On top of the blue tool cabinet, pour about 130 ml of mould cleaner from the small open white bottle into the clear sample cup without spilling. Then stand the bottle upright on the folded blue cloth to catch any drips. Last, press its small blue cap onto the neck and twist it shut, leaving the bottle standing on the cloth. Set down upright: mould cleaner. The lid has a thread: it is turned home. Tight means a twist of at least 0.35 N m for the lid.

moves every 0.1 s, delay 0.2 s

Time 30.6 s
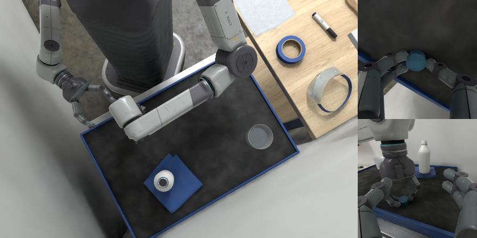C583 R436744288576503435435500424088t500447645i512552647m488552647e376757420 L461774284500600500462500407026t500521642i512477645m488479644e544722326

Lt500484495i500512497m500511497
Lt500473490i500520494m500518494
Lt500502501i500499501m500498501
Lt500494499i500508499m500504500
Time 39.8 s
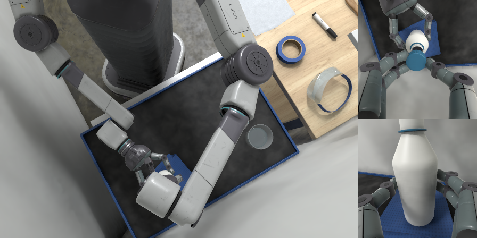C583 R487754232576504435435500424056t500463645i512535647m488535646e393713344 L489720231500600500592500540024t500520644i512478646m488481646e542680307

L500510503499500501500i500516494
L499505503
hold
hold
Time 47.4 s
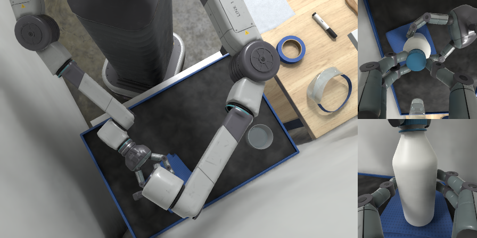C583 R487754231574504433433501425056t500462645i512535647m488535646e393714345 L489730232497600497463502593023t500520644i512478646m488483645e546680309

Rt500499500i500502500m500502500 Lt500501500i500499500m500498500
Rt500498500i500502500m500502500 Lt500502500i500499500m500497500
Rt500495500i500505500m500505500 Lt500505500i500496500m500493500
Rt500489500i500512500m500511500 Lt500513500i500488500m500484501
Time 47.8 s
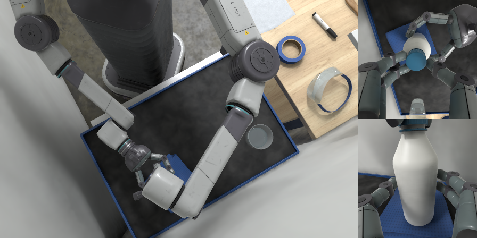C583 R487754231575504434434501425061t500460646i512538647m488538646e393714345 L489731232497600497464501593027t500522644i512475646m488481645e546680309

Rt500486500i500515500m500515500 Lt500516500i500485500m500481501
Rt500487500i500514500m500514500 Lt500513500i500489500m500486501
Lt500507501
hold
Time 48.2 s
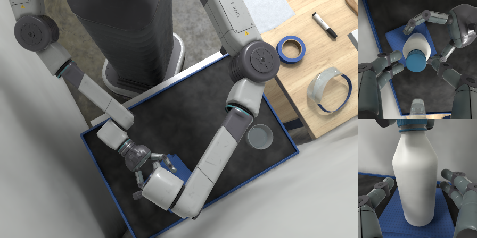C583 R487754231575504434434501425084t500449646i512550647m488549647e393714345 L489731232497600497464501593053t500535645i512464646m488466646e546680309

Lm500499501
hold
hold
hold
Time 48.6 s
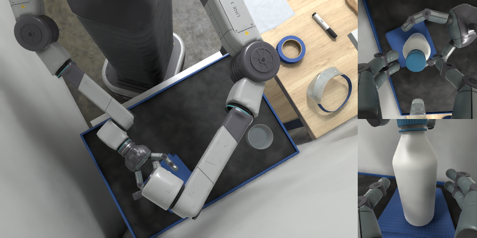C583 R487754231575504434434501425095t500443646i512555647m488555647e393713345 L489731232497600497464501593062t500540646i512461646m488461646e546680309

R498498504 L499497502
R492497510 L499488502
R484495516 L499476502
R475492523 L498464502
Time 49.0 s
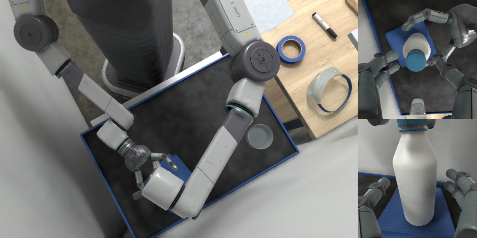C583 R487754232575504434434501425096t500443646i512555647m488555647e393714345 L489730232497600497464501593062t500540646i512461646m488461647e546680309

R470490530 L498457502
R467489532 L498461502
R468489531 L500470502
R474490524 L501483502
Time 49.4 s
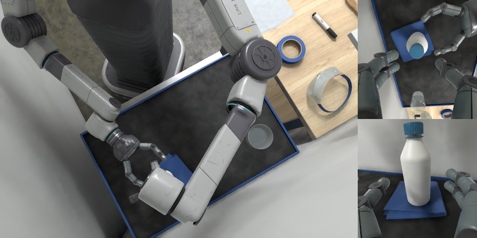C583 R475752242575504434434501425096t500443646i512555647m488555647e376727354 L488715232497600497464502593062t500540646i512461646m488461647e545675308

R481492517
R491495509
hold
R499498502
